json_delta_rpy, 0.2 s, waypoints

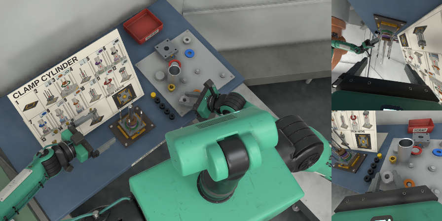R 474 -203 43, 67 47 -57, 57 -82 1, 36. L 464 134 138, 26 -94 -21, 96 26 0, 110. Base. Camera -90 230 1436, 36 -22 -91, -46 -89 4

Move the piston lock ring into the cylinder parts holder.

{"right": {"position": {"x": -1.5, "y": 1.0, "z": -8.0}, "grip": 0.24}, "left": {"position": {"x": 0.2, "y": 0.0, "z": 0.6}, "rotation": {"roll": -0.2, "pitch": -0.1, "yaw": -0.1}}, "base": {"forward": -0.1, "left": -0.1, "turn_left": 0.0}}
